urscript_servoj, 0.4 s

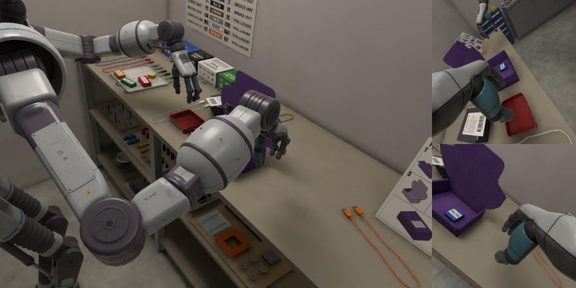R joints 27 69 10 107 72 -71 2, 635 -550 1031, 1 1 -100, 98 21 1, 60, tips 22 18 153, 29 98 155, 6 98 155. L joints 81 31 -54 104 81 -78 -24, 656 -33 1007, 1 -1 -100, -7 100 -1, 69, tips 21 -13 153, 30 -102 154, 6 -103 154. Torso joints 480. Base. Camera -47 -1167 1697, 50 65 -57, 81 -58 6
servoj([0.4649, 1.2023, 0.1696, 1.8734, 1.2599, -1.2399, 0.0286]) # right
rq_move(127) # right
set_thumb([0.022, 0.018, 0.153]) # right
set_index([0.029, 0.098, 0.155]) # right
set_middle([0.006, 0.098, 0.155]) # right
servoj([1.4084, 0.5348, -0.9493, 1.8203, 1.4173, -1.3529, -0.4276]) # left
rq_move(108) # left
set_thumb([0.021, -0.013, 0.153]) # left
set_index([0.030, -0.102, 0.154]) # left
set_middle([0.006, -0.103, 0.154]) # left
set_torso([0.480])
set_base([0.000, 0.000, 0.0000])

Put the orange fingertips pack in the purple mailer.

servoj([0.4678, 1.2041, 0.1668, 1.8727, 1.2600, -1.2415, 0.0292]) # right
set_thumb([0.021, 0.018, 0.153]) # right
set_index([0.029, 0.097, 0.155]) # right
servoj([1.3548, 0.7175, -0.8687, 1.8607, 1.5435, -1.3894, -0.5760]) # left
